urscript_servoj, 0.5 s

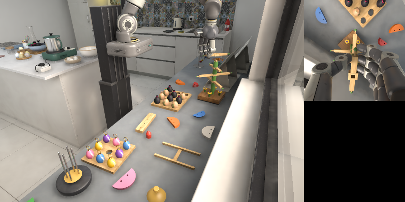R joints -43 28 -34 109 -137 -60 59, 544 156 1128, -3 8 -100, -66 75 8, 11, tips 0 -17 176, 30 14 178, 0 17 178, -30 17 177. Torso joints 922. Base. Camera 840 -1044 1451, -45 76 -48, 87 49 -3
servoj([-0.7442, 0.4925, -0.5894, 1.8993, -2.3993, -1.0404, 1.0349])
rq_move(237)
set_thumb([0.000, -0.017, 0.176])
set_index([0.030, 0.014, 0.178])
set_middle([0.000, 0.017, 0.178])
set_ring([-0.030, 0.017, 0.177])
set_torso([0.922])
set_base([0.000, 0.000, 0.0000])

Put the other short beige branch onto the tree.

servoj([-0.7555, 0.5142, -0.5781, 1.8743, -2.3909, -1.0438, 1.0517])
rq_move(255)
set_thumb([0.000, -0.008, 0.173])
set_index([0.030, 0.012, 0.176])
set_middle([0.000, 0.010, 0.176])
set_ring([-0.030, 0.013, 0.176])
set_base([0.000, 0.000, -0.0001])
